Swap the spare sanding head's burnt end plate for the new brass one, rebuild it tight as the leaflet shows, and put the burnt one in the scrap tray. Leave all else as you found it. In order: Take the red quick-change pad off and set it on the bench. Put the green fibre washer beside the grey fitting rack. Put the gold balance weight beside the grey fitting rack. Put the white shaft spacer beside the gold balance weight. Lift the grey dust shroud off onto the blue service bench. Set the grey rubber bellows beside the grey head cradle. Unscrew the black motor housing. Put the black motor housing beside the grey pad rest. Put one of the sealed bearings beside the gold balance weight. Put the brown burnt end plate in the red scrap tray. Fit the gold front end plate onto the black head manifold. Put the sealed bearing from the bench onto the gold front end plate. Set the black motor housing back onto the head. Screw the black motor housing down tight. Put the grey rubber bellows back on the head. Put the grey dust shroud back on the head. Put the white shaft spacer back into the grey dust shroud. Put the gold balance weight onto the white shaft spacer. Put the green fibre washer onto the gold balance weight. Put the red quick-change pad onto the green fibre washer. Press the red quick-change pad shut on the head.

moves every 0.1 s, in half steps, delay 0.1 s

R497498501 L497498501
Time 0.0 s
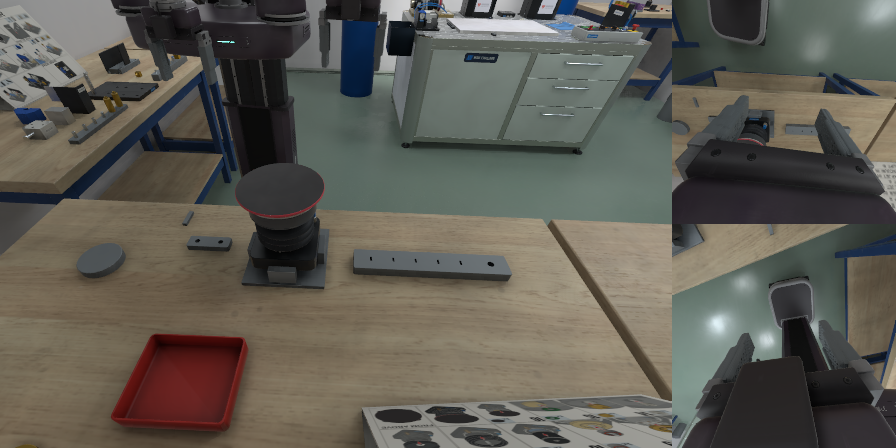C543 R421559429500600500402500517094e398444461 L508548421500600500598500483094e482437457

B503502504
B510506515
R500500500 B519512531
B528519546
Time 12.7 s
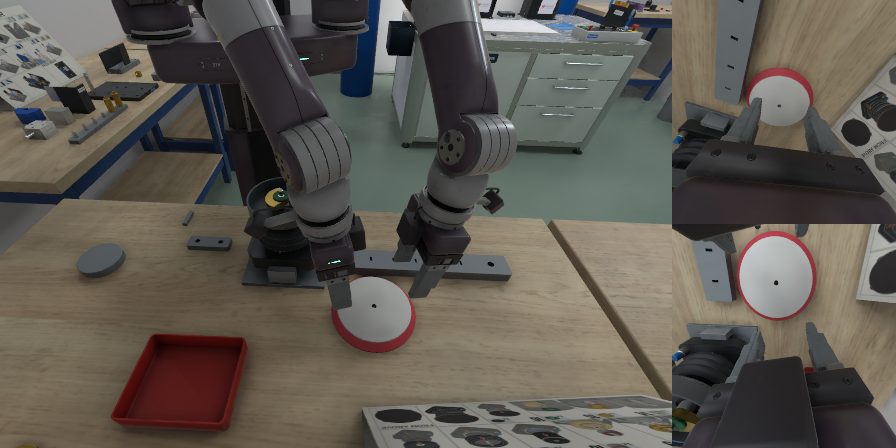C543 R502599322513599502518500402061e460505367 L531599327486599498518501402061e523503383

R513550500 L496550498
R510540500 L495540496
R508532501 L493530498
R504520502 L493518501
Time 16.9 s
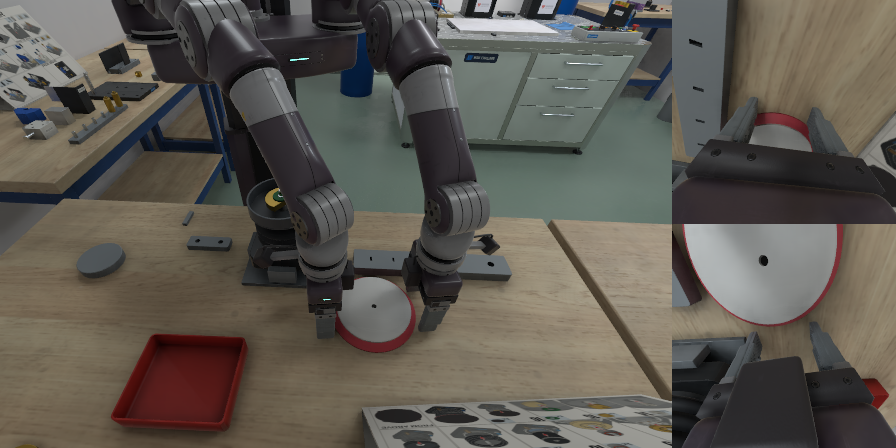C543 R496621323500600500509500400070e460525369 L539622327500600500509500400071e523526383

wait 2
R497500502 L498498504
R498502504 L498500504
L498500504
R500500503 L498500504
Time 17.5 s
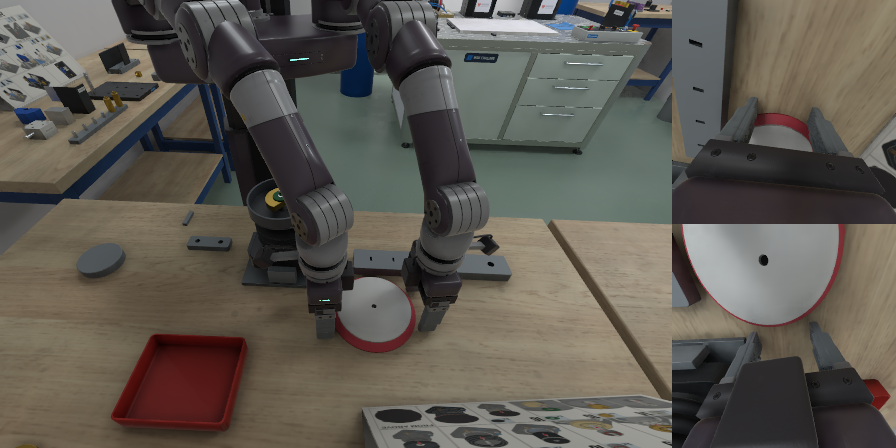C543 R496622324500600500509500400070e460525369 L539622327500600500509500400071e523526383

R500502503 L498500504
R501502504 L497502502
R500500503
R500500503 L497500502
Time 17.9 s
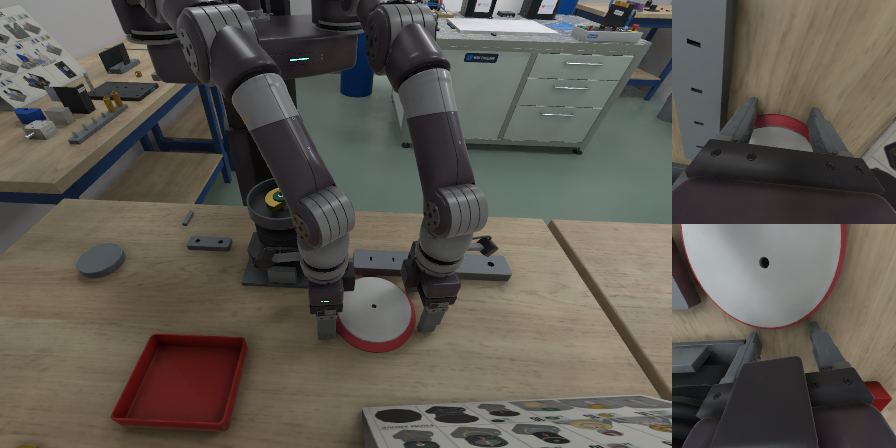C543 R497623324500600500509500400070e461527369 L539623327500600500509500400071e523527384

R500502503 L497502502
hold
R498500501
L498500504
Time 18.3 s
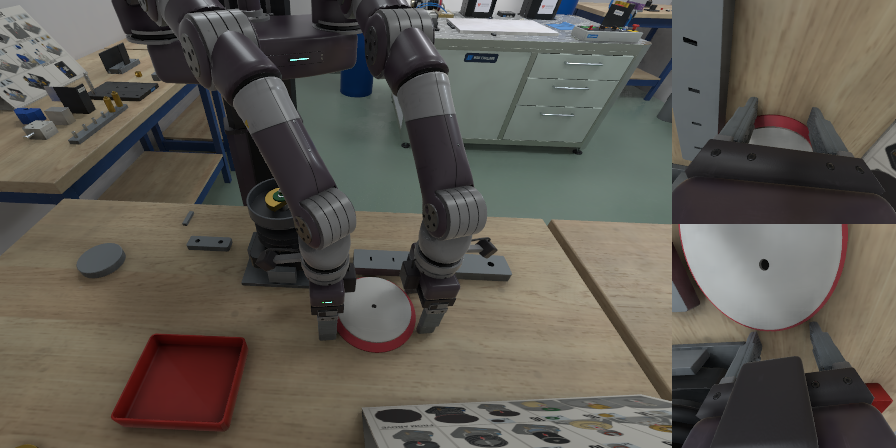C543 R497623324500600500509500400070e461528370 L539623327500600500509500400071e523528384

R498500504 L496500505
hold
hold
R497498502 L498498504
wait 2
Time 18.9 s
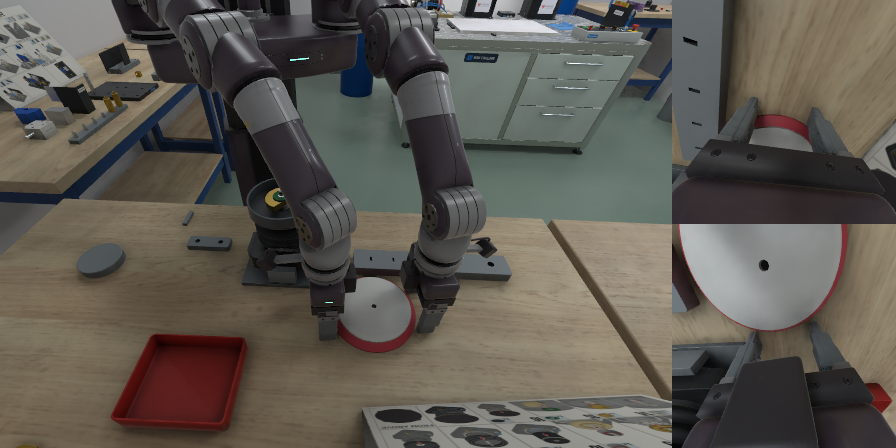C543 R497624324500600500509500400070e460529370 L539623327500600500509500400070e523528384

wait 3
R498498504 L497498502
R501498504 L494498502
R504498505 L492498503
R505498504 L492498503
R504498502 L491498502
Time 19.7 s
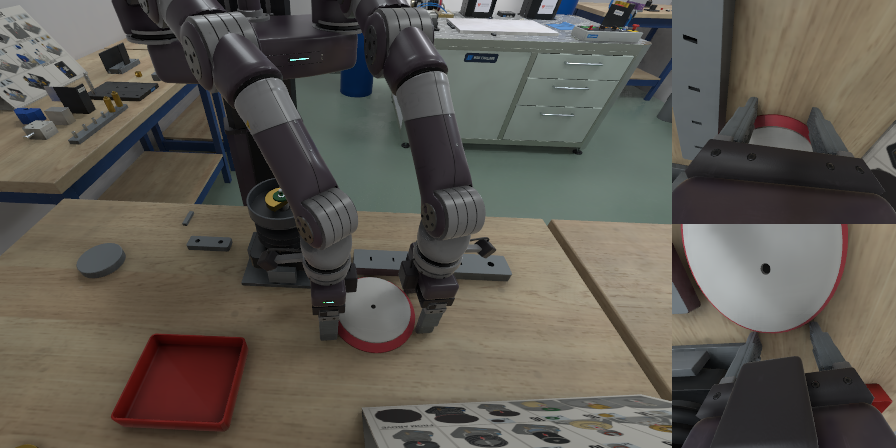C543 R498624324500600500509500400070e461529370 L538623327500600500509500400071e523528384

R504498502
hold
hold
hold
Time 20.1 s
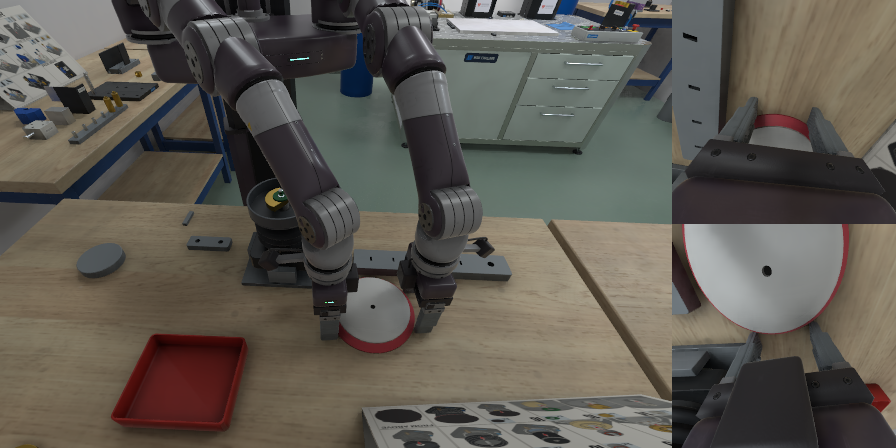C543 R498623324499600500509500400070e461530370 L538623327501600500508500400071e522528384

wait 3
L494496502
R504494502 L494494502
L494492502
R504492502 L494492502
R504490505 L492490503
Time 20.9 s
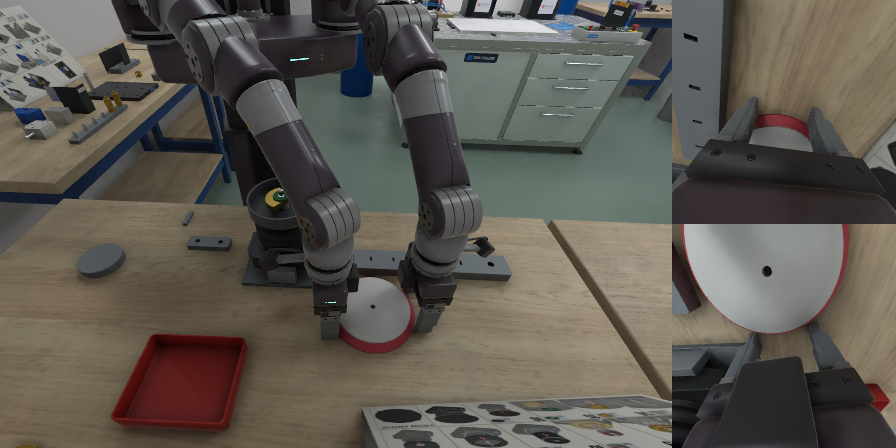C543 R498623324499600500510500400070e461530370 L538623327501600500508500400071e522527383

R504488505 L492490503
hold
hold
hold
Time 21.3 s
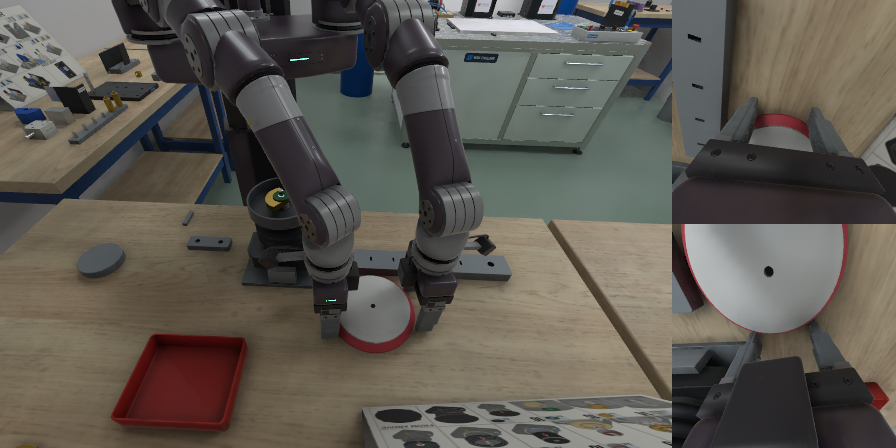C543 R498623324499600500510500400070e461528370 L538622327501600500508500400071e522525383

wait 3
L492498503
R504496502 L491500502
R504498502 L491504502
R504500502 L492506503
hold
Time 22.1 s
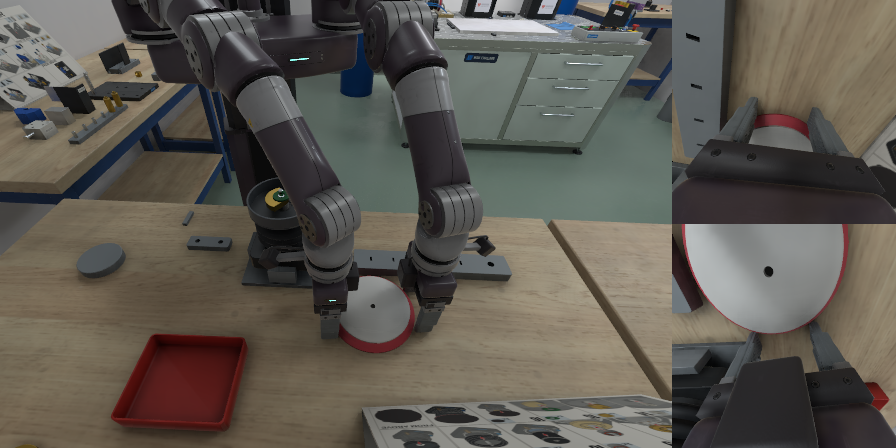C543 R498623324499600500510500400070e461529370 L538623327501600500508500400071e522527383

hold
R506494501 L493498501
hold
hold
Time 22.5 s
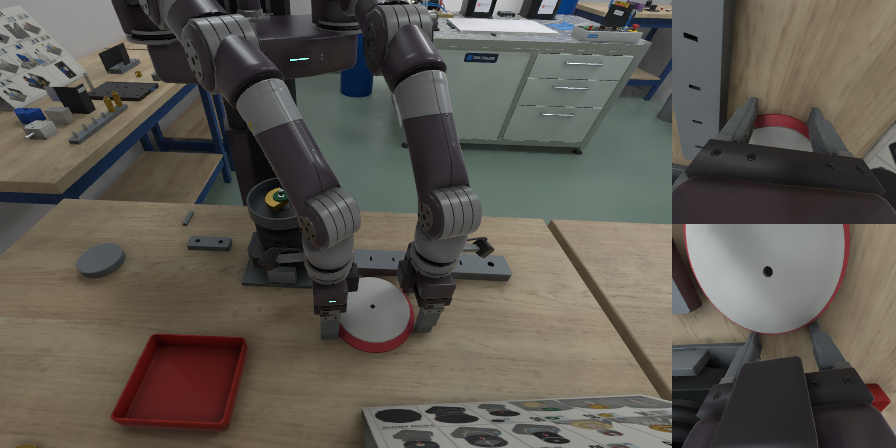C543 R498623324499600500510500400070e461530370 L538623327501600500508500400071e522527383

hold
hold
R506494501500500497500 L491498502498500501500
R507494502
R507494502499500496500 L491498502500500503500
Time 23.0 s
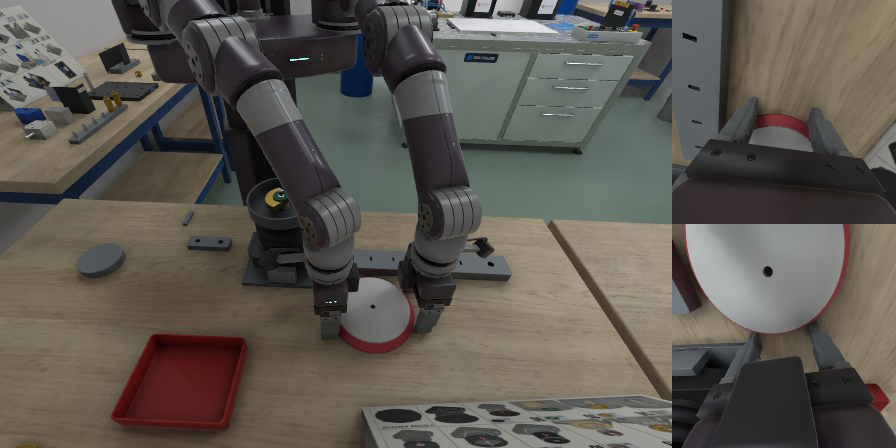C543 R498623324499600500510501401070e461531370 L538623327501600500507500400071e522527383

hold
hold
L490498503
hold
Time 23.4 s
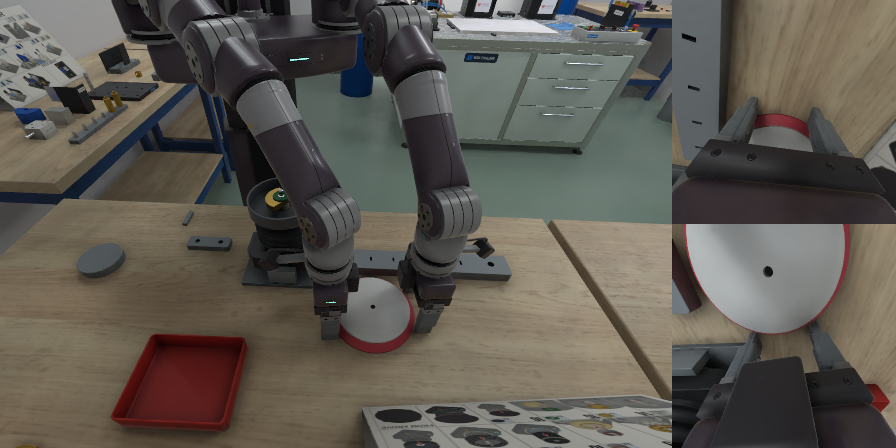C543 R498623324499600500510500401071e461530370 L538623327501600500507500400071e522527383

hold
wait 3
R507492502 L490496503
R507488502 L490492503
R508486501 L491488502
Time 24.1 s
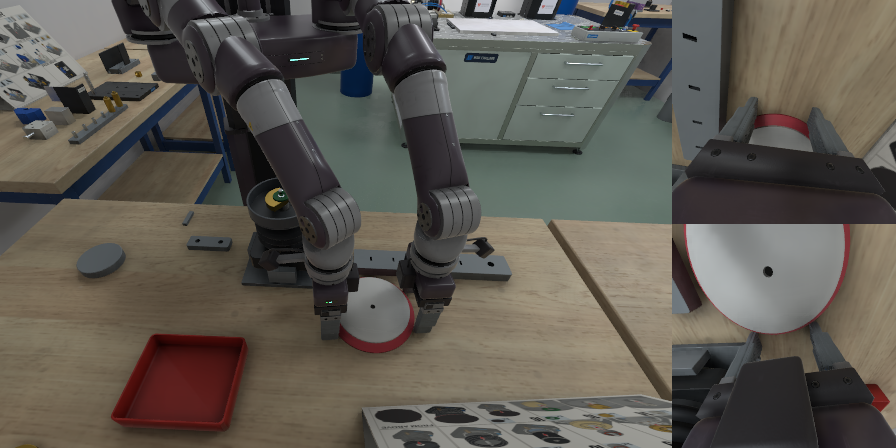C543 R498623324499600500510501401071e461530370 L538623327501600500507500400071e522527383

R508484501 L491488502
R507484502 L490488503
R507484502 L490488503
R508484501 L490486500
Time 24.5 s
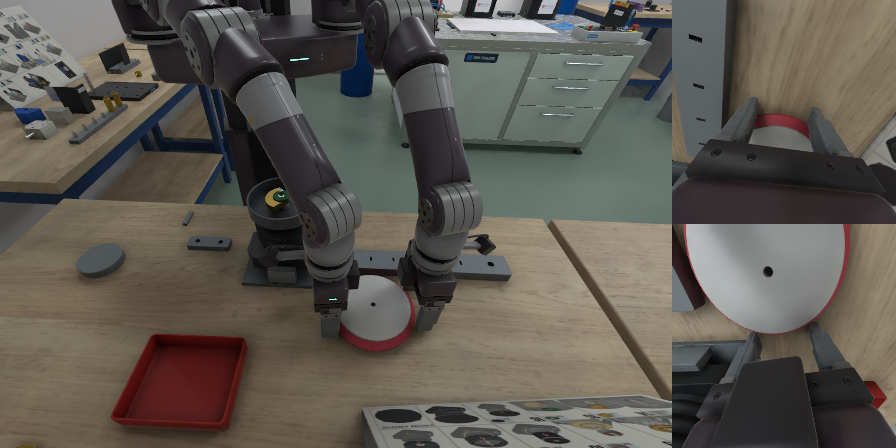C543 R498622324499600500510500401071e461528370 L538622327501600500507500400071e522525383

R508484501 L490486500
R507484502 L490486503
R507484502 L490486503
R507484502 L491488502
